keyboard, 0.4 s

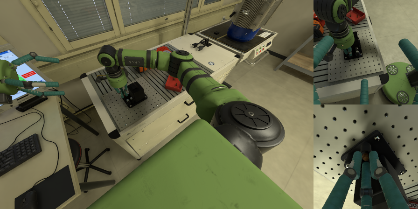R -188 460 382, 0 100 0, -52 0 85, 15. L -284 216 235, 81 43 40, 57 -39 -72, 102. Camera 521, 0 83 56, 100 0 0

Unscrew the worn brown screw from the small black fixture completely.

R> e37 x1
